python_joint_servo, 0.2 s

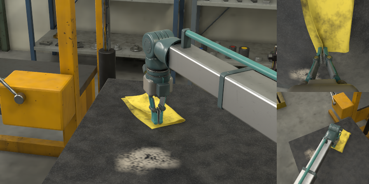R joints -38 89 192 197 0 -89 7, 718 525 904, 0 0 -100, 51 -86 0, 2. Torso joints 655. Base. Camera -442 364 1547, 89 17 -43, 19 -98 1
arm.servo_j([-0.666, 1.555, 0.192, 0.197, -0.003, -1.554, 0.127])
arm.gripper.move(0.002)
torso.move(0.655)
base.move(0.000, 0.000, 0.000)

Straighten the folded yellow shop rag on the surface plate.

arm.servo_j([-0.673, 1.554, 0.192, 0.198, -0.004, -1.551, 0.132])
arm.gripper.move(0.018)
